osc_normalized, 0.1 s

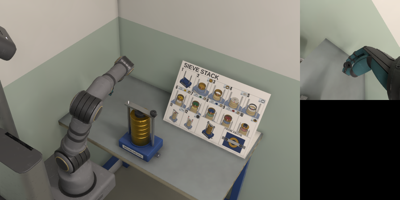R 402 112 206, 1 0 -100, 22 98 0, 18, tips 13 24 104, 17 55 105, 4 55 105. Base. Camera -506 -713 1207, 63 42 -65, 56 -83 1

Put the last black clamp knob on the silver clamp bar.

[-0.027, -0.126, 0.075, -0.005, 0.005, 0.164, 0.91, 0.000, 0.000, 0.000, 0.000, 0.000, 0.000, 0.000, 0.000, 0.000, 0.000, 0.000, 0.000]
